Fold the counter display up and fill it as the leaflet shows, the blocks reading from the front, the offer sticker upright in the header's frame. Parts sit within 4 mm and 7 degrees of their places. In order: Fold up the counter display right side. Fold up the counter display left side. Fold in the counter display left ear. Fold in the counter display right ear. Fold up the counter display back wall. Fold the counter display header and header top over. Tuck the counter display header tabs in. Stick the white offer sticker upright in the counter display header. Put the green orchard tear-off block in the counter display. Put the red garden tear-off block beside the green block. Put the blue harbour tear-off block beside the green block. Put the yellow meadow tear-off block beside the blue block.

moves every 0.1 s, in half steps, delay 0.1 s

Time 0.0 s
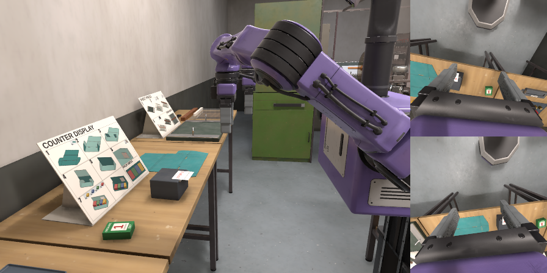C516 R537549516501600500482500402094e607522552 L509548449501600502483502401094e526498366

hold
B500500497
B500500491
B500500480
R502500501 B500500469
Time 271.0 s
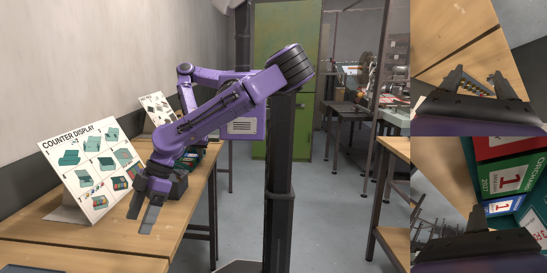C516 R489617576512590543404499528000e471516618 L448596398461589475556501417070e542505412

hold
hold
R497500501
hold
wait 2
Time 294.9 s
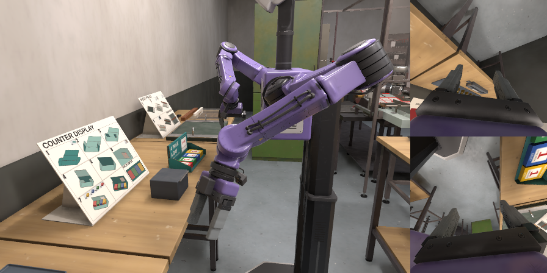C516 R528579569513590543404500529094e525491620 L487596391461589475556501417070e581504405

done
